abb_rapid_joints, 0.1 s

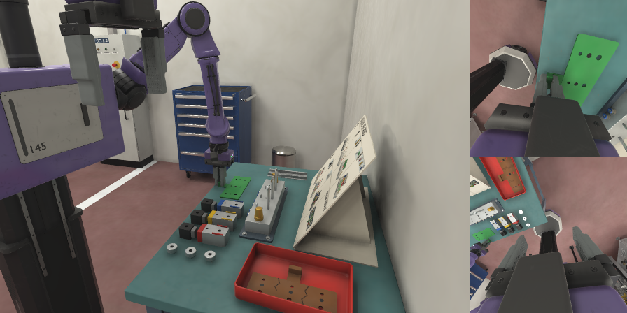R joints 145 23 60 83 99 117 -171, 478 -105 424, 0 0 -100, 0 -100 0, 94. L joints 147 29 -34 132 -16 -7 76, 275 438 17, 0 0 -100, 98 18 0, 11. Torso joints 798. Base. Camera 773 -366 468, -44 82 -35, 88 47 -2
T_ROB_R: MoveAbsJ [144.7,23.4,60.3,82.6,99.0,117.1,-171.2], vmax, fine, tool0;
T_ROB_R: g_MoveTo 94.0;
T_ROB_L: MoveAbsJ [146.9,29.2,-34.3,131.6,-16.4,-6.6,76.3], vmax, fine, tool0;
T_ROB_L: g_MoveTo 11.1;
Set_torso [798.3];
Set_base [0.0,0.0,0.0];

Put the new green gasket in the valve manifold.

T_ROB_R: MoveAbsJ [144.7,23.6,60.3,82.8,99.0,117.1,-171.2], vmax, fine, tool0;
T_ROB_L: MoveAbsJ [151.0,27.5,-36.0,133.2,-15.6,-9.2,76.5], vmax, fine, tool0;
T_ROB_L: g_MoveTo 0.1;
Set_base [0.2,0.0,0.0];
